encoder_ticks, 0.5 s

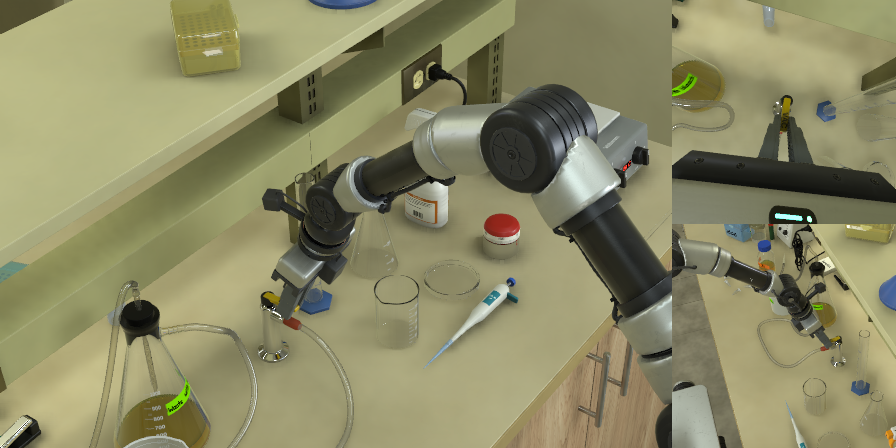R joints 9 43 6 88 -6 25 -5, 692 -53 117, 42 -2 -91, 7 -100 5, 13. Torso joints 291. Camera -206 870 1209, 53 -61 -59, -78 -63 -5
2151,2533,2116,3049,1976,2330,1993,13,291

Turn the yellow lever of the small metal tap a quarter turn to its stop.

2203,2545,2175,3035,1881,2340,1780,0,291
